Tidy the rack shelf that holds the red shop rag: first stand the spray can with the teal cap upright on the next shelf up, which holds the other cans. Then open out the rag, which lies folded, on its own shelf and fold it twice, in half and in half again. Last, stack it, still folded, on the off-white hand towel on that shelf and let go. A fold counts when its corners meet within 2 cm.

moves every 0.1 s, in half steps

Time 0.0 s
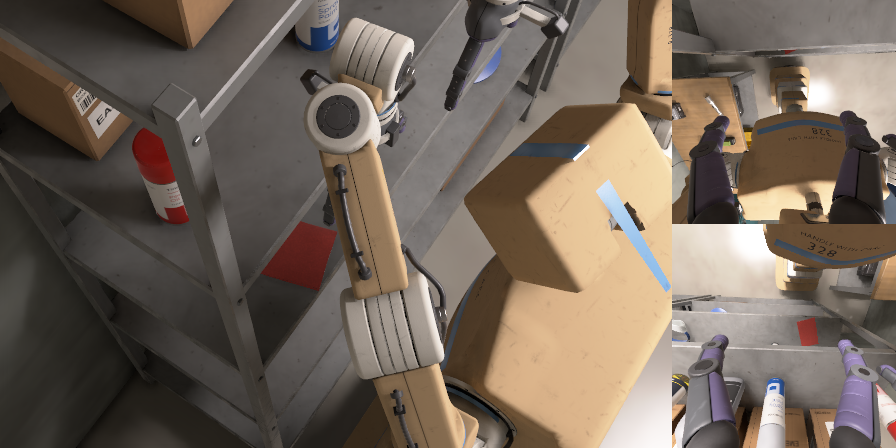C566 R543761420500600500444500417126t500426646i500574647e596727439 L505761381500600500556500583126t500575646i500426647e511727320

R503498497 L501498496
L503498497501500499500
L508502497503496491500
L518510498505490483500
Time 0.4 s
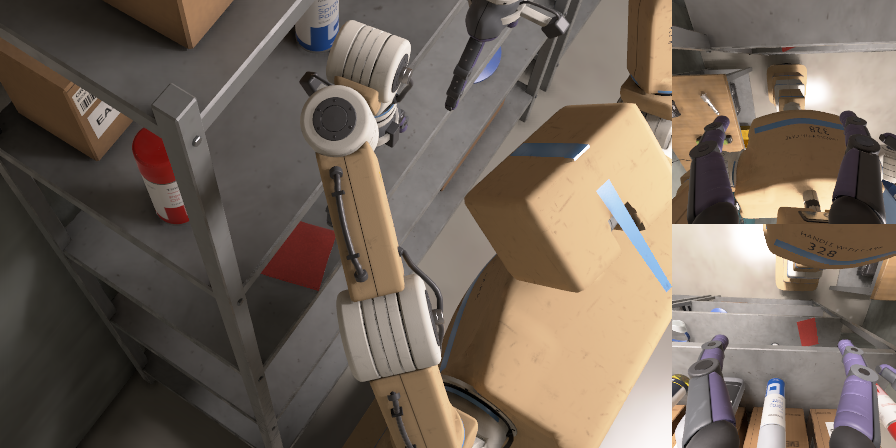C566 R543761420500600500444500417126t500426646i500574647e596727440 L507761381504600501554497584126t500575646i500426647e510727320

L525514499508482471500e479498472
L531518499510476463500e472500460
L534522499512470459500e462502450
L532526498513462457500e455506440
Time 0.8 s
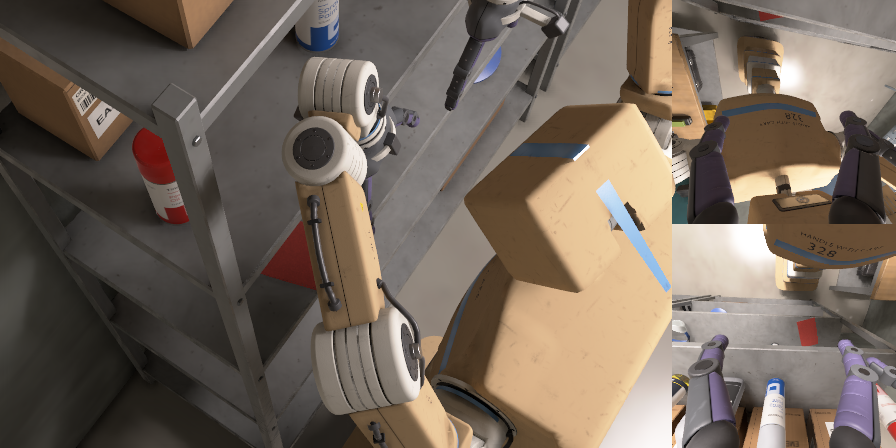C566 R543761420500600500444500417126t500426646i500574647e596727440 L514766382530595511533478592126t500575646i500426647e504726311

L525532494513456460500e451510429
L515542490512454467500e451518424
L500554483511452477500e453524422
L487566473510450487500e454530421
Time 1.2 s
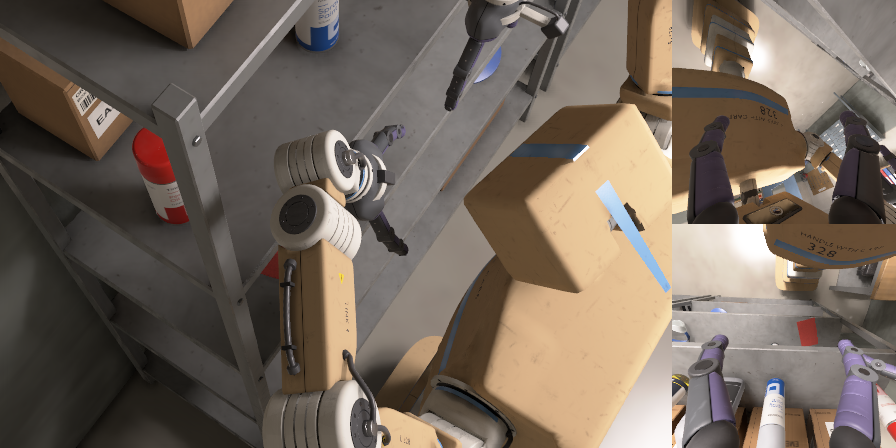C566 R543761420500600500444500417126t500426646i500574647e596727440 L516775381543585530498468595126t500575646i500426647e494730295

L474572464508452500500e460534423
L461576457507456510500e468536429
L452574452506462517500e474536437
L449564452505468524500e479534447
